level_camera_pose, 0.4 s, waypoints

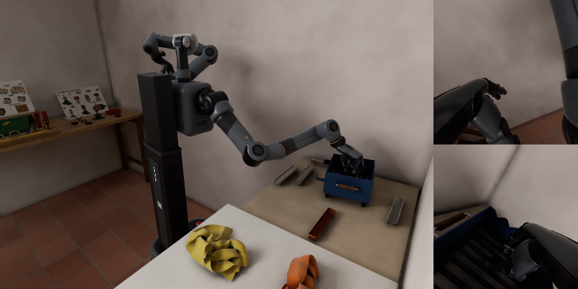R 585 550 1004, 5 100 -1, 87 -4 -49, 12, tips 17 33 124, 25 62 125, 6 62 124, -13 42 57. L -316 186 1612, -1 100 1, -49 0 -87, 96, tips 17 13 122, 29 -106 123, 6 -107 125, -18 -107 121. Base. Camera 1424, -1 37 93, 100 4 0
R646637501505600499587496451012t500500500i500500500m500500500r500500500 L421547653499600501451500413096t500500500i500500500m500500500r500500500 B500500500

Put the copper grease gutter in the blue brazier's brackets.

R639624494508600497587492451012t500499500r500498509
